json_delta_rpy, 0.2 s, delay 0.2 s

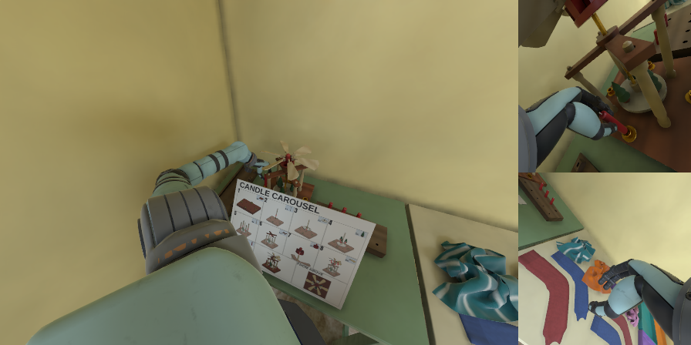R 482 -417 334, 9 -3 -100, 80 59 5, 32, tips 13 17 104, 20 61 105, 6 62 105. L 351 593 101, 5 -15 -99, -100 -1 -5, 8, tips 13 -28 104, 20 -50 106, 6 -48 106. Base. Head 61 41. Camera 53 74 677, 34 66 -67, 87 -48 -4

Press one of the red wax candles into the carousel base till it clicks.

{"left": {"position": {"x": -0.6, "y": -0.2, "z": -4.5}, "grip": 0.00}}
